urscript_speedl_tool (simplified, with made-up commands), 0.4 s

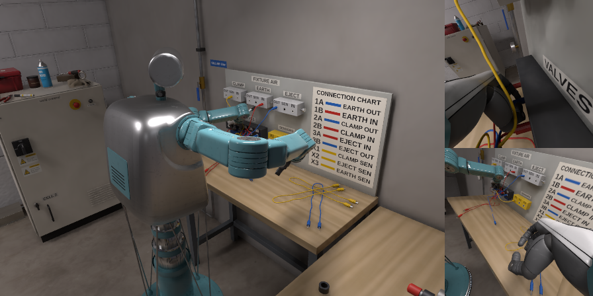R 174 559 1004, -39 90 18, 43 0 90, 8, tips 17 30 106, 18 63 108, 7 44 74. L 54 666 1711, 26 90 36, 78 2 -62, 0, tips 13 -36 106, 18 -56 109, 7 -45 62. Base. Camera 790, -2 41 91, 100 6 0

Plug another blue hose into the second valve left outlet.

right: speedl(in_tool([0.000, 0.000, 0.000, 0.00, 0.00, 0.00]), a=5)
right: rq_move(234)
right: set_thumb([0.000, 0.000, 0.000])
right: set_index([0.000, 0.000, 0.000])
right: set_middle([0.000, 0.000, 0.000])
left: speedl(in_tool([-0.012, -0.007, -0.002, 0.00, 0.00, 0.00]), a=5)
left: rq_move(255)
left: set_thumb([0.000, 0.000, 0.000])
left: set_index([0.001, 0.003, -0.001])
left: set_middle([0.000, 0.000, 0.000])
set_base([0.001, 0.000, -0.002])
